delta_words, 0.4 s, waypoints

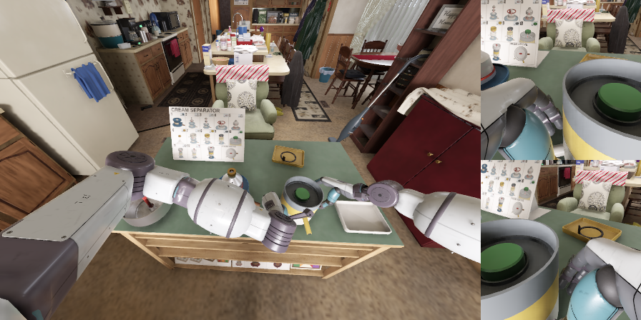R 326 629 384, -49 87 -10, -20 -1 98, 49, tips 20 23 153, 30 93 155, 6 93 155. L 171 629 333, 45 87 21, 41 0 -91, 50, tips 20 -23 153, 29 -93 155, 5 -93 154. Base. Head 0 45. Camera 1458, 0 71 71, 100 0 0

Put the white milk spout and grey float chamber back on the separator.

R left 4 up 10 tipaway 0 open 1t505499500i501500500m500499499 L right 4 up 10 cw 1 open 1t504500500i502500500m500501500 B500500500 E501500
